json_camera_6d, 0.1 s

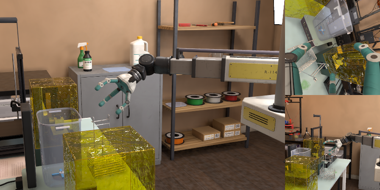R -146 24 1372, -68 63 -38, -73 -57 37, 123, tips 0 -70 146, 60 35 147, -60 35 147. Camera 650, 0 -97 -24
{"arm": {"position": [-0.146, 0.024, 1.372], "rotation": [-0.014, -0.532, -0.847, -0.733, -0.571, 0.370], "gripper": 0.123, "thumb": [0.000, -0.070, 0.146], "index": [0.060, 0.035, 0.147], "middle": [-0.060, 0.035, 0.147]}}

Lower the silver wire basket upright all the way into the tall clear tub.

{"arm": {"position": [-0.146, 0.049, 1.378], "rotation": [-0.004, -0.541, -0.841, -0.726, -0.577, 0.374], "gripper": 0.124, "thumb": [0.000, -0.070, 0.146], "index": [0.060, 0.035, 0.147], "middle": [-0.060, 0.035, 0.147]}}
